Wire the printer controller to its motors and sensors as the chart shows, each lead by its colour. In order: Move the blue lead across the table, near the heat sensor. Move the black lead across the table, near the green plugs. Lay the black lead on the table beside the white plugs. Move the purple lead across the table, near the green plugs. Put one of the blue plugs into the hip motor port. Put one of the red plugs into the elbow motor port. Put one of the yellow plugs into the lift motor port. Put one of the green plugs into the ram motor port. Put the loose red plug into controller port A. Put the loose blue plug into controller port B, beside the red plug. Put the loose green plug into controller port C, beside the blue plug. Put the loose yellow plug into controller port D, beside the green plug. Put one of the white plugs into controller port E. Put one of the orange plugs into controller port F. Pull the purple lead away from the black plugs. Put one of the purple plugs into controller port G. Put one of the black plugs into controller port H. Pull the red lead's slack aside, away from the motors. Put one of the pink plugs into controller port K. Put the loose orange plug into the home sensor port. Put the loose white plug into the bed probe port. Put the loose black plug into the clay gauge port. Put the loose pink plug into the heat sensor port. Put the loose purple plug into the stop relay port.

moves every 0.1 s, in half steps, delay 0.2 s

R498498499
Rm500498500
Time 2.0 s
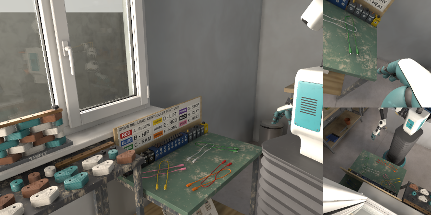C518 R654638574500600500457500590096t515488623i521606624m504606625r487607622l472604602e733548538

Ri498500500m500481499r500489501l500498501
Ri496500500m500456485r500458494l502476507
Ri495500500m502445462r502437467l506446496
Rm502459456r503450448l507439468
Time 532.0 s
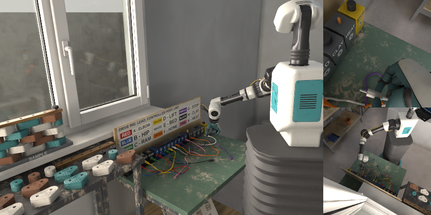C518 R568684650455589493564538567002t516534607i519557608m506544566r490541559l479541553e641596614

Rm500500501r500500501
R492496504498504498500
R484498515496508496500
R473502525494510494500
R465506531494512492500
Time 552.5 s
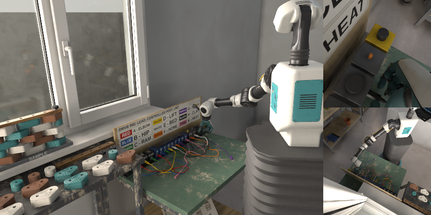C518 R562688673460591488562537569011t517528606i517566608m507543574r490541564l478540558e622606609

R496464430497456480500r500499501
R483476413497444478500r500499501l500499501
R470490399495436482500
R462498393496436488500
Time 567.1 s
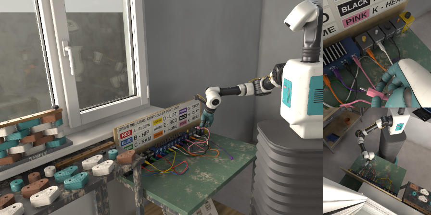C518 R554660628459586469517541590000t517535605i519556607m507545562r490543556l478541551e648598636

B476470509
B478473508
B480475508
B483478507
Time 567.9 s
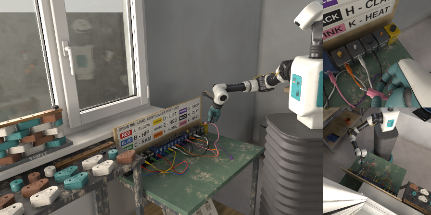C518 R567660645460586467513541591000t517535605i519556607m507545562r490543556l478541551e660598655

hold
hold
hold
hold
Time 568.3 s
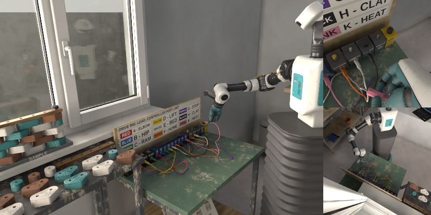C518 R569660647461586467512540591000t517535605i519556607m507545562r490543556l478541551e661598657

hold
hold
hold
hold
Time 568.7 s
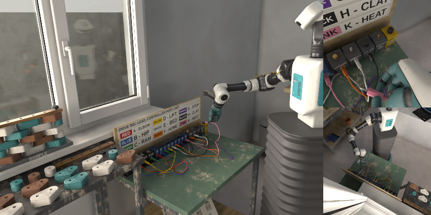C518 R569660647461586467513540591000t517535605i519556607m507545562r490543556l478541551e661598657

R506502502498504499500
R512510507496510499500
R526526518494520498500
R537540527492530497500
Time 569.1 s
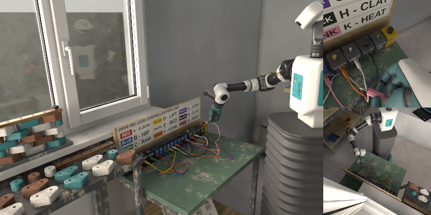C518 R569661647460586467514541590000t517535605i519556607m507545562r490543556l478541551e662598657

R551552538490540497500
R559560544487548497500
R560562547488550498500
R551558545490546500500
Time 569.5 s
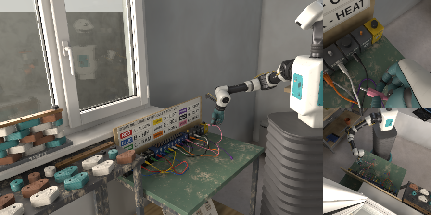C518 R577670654455585471534546582000t517535605i519556607m507545562r490543556l478541551e665595659

R532548543493538502500
R513538536495528503500
R496524525498516503500
R490510515499508502500
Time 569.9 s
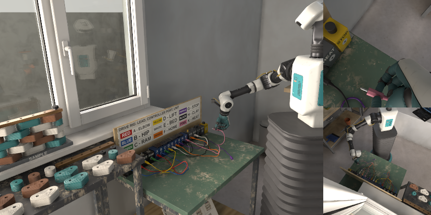C518 R585681663447582480556551565000t517535605i519556607m507545562r490543556l478541551e668597657

R492502507
hold
hold
hold
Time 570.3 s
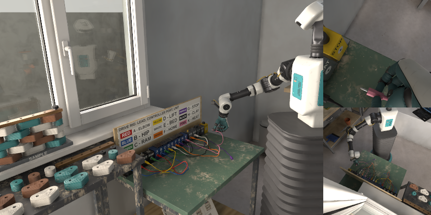C518 R584684666445582482559553561000t517535605i519556607m507545562r490543556l478541551e668600656

R489496507500502500500
R479498517500504500500
R469502526498506499500
R465508531498506499500
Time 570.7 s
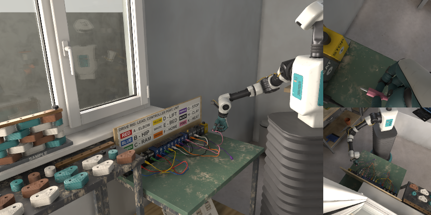C518 R582684668445582483560553560000t517535605i519556607m507545562r490543556l478541551e666602655

R465514531498506499500
R468520528501506498500
R474520520
R479518517
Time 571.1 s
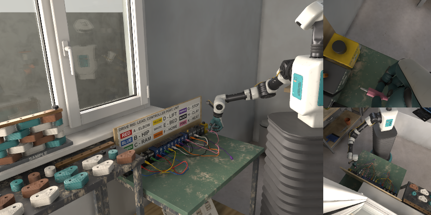C518 R575687674445582484562553557000t517535605i519556607m507545562r490543556l478541551e659610650

R484510513
R488504511
R490498510
R490496510
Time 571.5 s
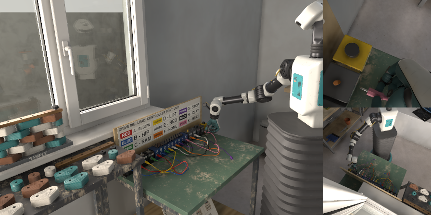C518 R572691678445582485563553557000t517535605i519556607m507545562r490543556l478541551e654613648

hold
R497496500
hold
hold
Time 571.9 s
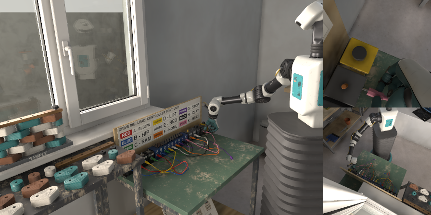C518 R570691679445582485563552557000t517535605i519556607m507545562r490543556l478541551e653614647

hold
R493496505498504499500
R487494510495508496500
R484494510494514495500
R481492511492516494500
R480492512495516493500
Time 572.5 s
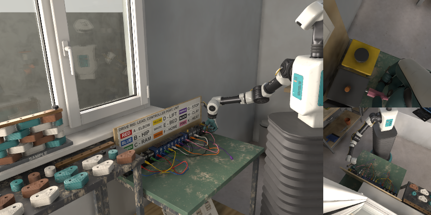C518 R569690680446583485567553553000t516536605i519556607m507545562r490543556l478541551e649614646

R479492514497514495500
R483492512497508498500
R488492506500502500500
R493492502505494504500
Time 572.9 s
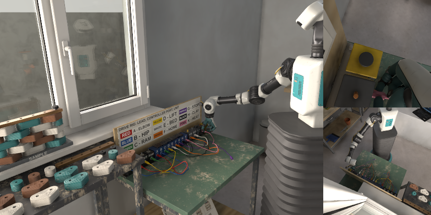C518 R567690682448585487574552544000t514536605i519556607m507545562r490543556l478541551e643614644

R498494499508486506500
R502496497507482508500
R504496495507484508500
R504496495503490505500
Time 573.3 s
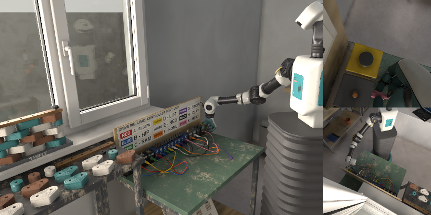C518 R568691681447583486569552550000t515536605i519556607m507545562r490543556l478541551e646614645

R501496496503494502500
Rt503518489i504483488l500501499
Rt502514492i503486492m500500499r500501499
hold
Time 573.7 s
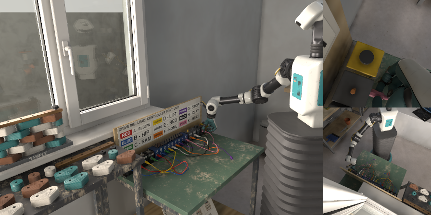C518 R568690681445582485565553555000t516536605i519556607m507545562r490543556l478541551e649614646

Rt501507496i502492496
Rt500501500i500499500m500500501r500499501l500499501
R501496496t500498500i500501500
Rt500495501i499503499
Rt500493500i499507499m500499503r500499502l501500501
Rt501493500i499508499m500499506r500499504l502498503
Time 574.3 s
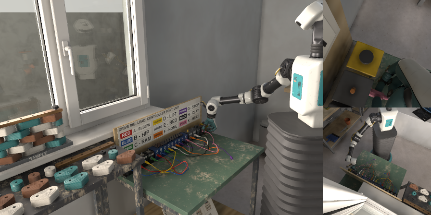C518 R568690681445582485565553555003t516534606i519559608m507545562r490543556l477541551e649614646

Rt501498500i499506500l501498505
R503496500i500502500m499500506r500499506l500499503
Rm499500506l500500502
Rr500499505l500500502
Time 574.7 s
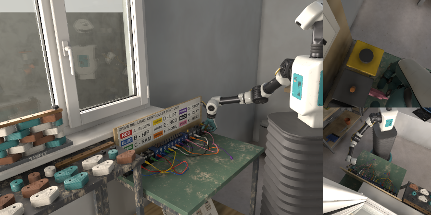C518 R568690681445582485565553555013t517527606i517566607m507544568r490542560l479539555e649614646

R506490499
R513482500500502500500m500500501
R522472495493508502500l501500502
R531462484486516504500
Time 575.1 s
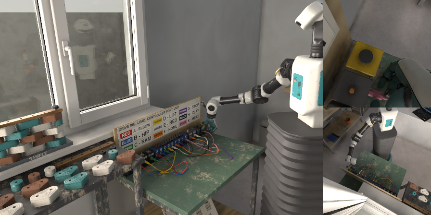C518 R569690681445583485565553555012t517528606i518566607m506544573r490540565l478539557e651613647

R535462466475524509500
R531470448467534512500l500500501
R524482440459540516500
R517492440457542519500
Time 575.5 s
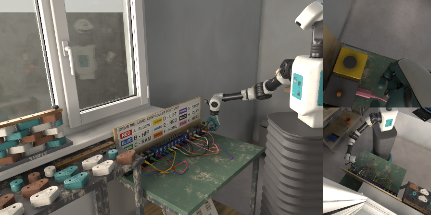C518 R574684677440578484569561540012t517528606i518566607m506544574r490540566l479539559e659607652

R513498442457544522500
R509502443458544520500
R507500449460546522500
R504500453461546520500
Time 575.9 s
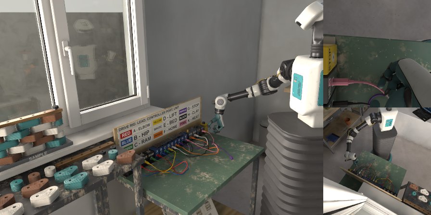C518 R577682665426565483566575501012t517528606i518566607m506544574r490540566l479539559e667603655

R505502455459546519500
R504502457459546516500
R504502460459546513500
R504500463461544510500
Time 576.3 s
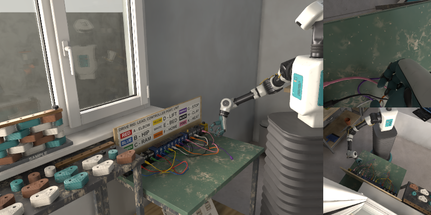C518 R577682657414551493550577461012t517528606i518566607m506544574r490540566l479539559e674603654

R505500465465540508500
R504500472471532508500
R502498478479524507500
R501498486486514504500
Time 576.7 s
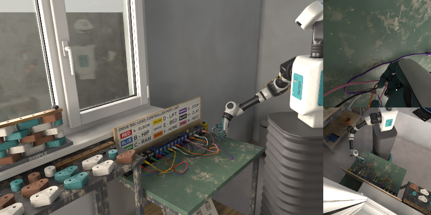C518 R578683650411545506529566431012t517528606i518566607m506544574r490540566l479539559e680606651

R500498490493508502500
hold
hold
hold
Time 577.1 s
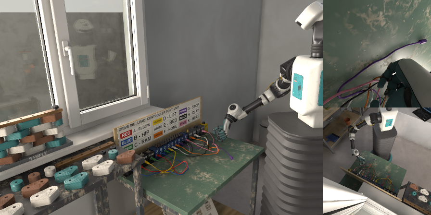C518 R578683648411544511520560423012t517528606i518566607m506544574r490540566l479539559e682607650

R498496499500500500500
R495494496497504500500
R488488493492510504500
R480482489487518507500
R474476487480526512500
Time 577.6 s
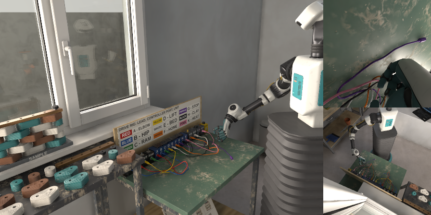C518 R578682648411543513517559421012t517528606i518566607m506544574r490540566l479539559e682607650

R470470486476532514500
R469466488470540515500
R469466491463548514500
R474470494457554512500
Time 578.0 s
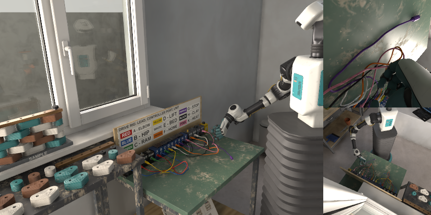C518 R572677646411539525495545411012t517528606i518566607m506544574r490540566l479539559e684610647

R480476499453558511500
R489484501447562506500
R500496500442564500500
R508508493439564493500
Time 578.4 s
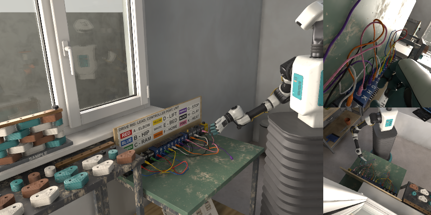C518 R569673647423545545457514411012t517528606i518566607m506544574r490540566l479539559e687615642

R518522484436564487500
R525532471434560483500e518534458
R534542458432554479500
R537538437433546475500
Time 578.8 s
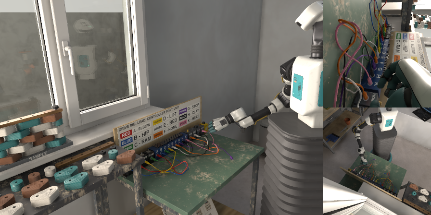C518 R573678645448571547422485439012t517528606i518566607m506544574r490540566l479539559e691621636

R546546426434542471500
R546538414435536469500
R544532410440528470500
R542522405444520471500
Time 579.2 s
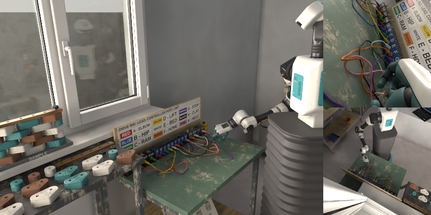C518 R583687630475595520406480473012t517528606i518566607m506544574r490540566l479539559e694626627

R538514407451514471500
R533504416457510474500
R527500427463506479500
R520496442471504485500
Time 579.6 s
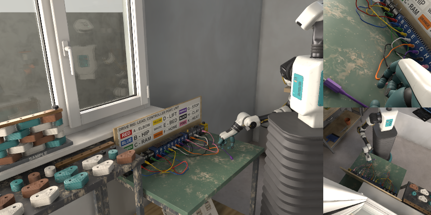C518 R591691611494599488401492490012t517528606i518566607m506544574r490540566l479539559e696629620

R515496458480502489500
R509496476488502493500
R503498490495500496500
hold
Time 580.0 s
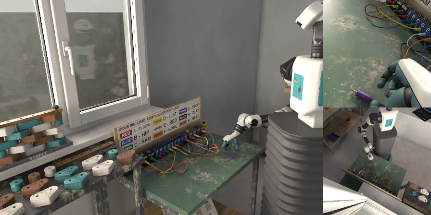C518 R595691602501596473400499493012t517528606i518566607m506544574r490540566l479539559e697630618

hold
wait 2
R497498500
hold
hold
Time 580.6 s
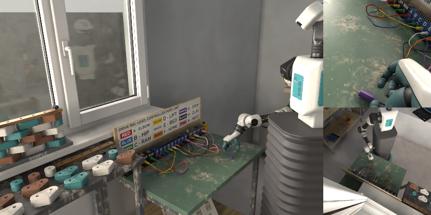C518 R595691602502596472400500492012t517528606i518566607m506544574r490540566l479539559e697630619

hold
R498506493
R497516488
R497526485
R497528485501502498500
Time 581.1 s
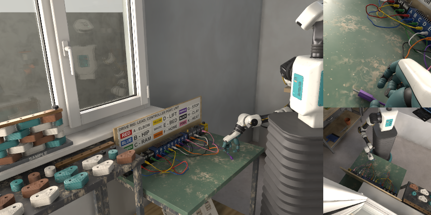C518 R595692601502596472400500492012t517528606i518566607m506544574r490540566l479539559e697632616

R499526489
R498520493
R498510499
R498502499
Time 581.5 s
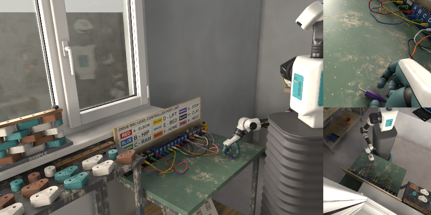C518 R595698599502596473400500493012t517528606i518566607m506544574r490540566l479539559e696635610

hold
hold
R500500497t500505500i500496500
hold
Ri500496500
